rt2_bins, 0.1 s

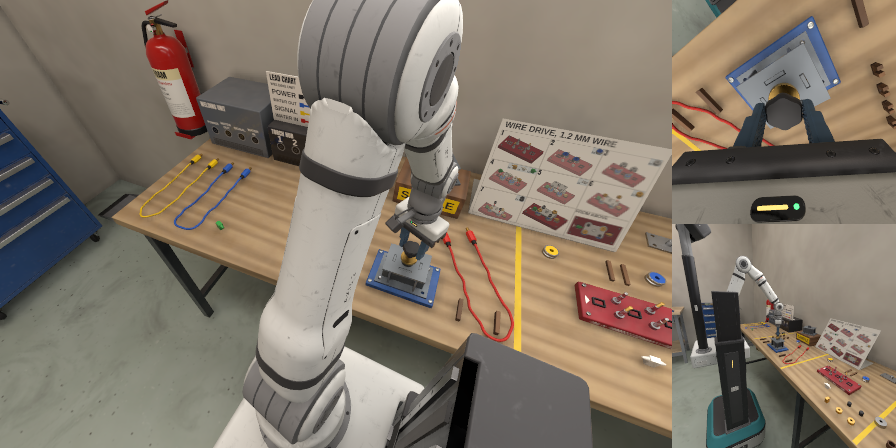R -12 -398 139, 0 -1 -100, 92 -39 0, 42. Base. Head -64 48. Camera -42 79 720, 30 -60 -75, -90 -44 0

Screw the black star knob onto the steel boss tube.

0 128 128 126 128 128 128 182 128 128 128 128 128
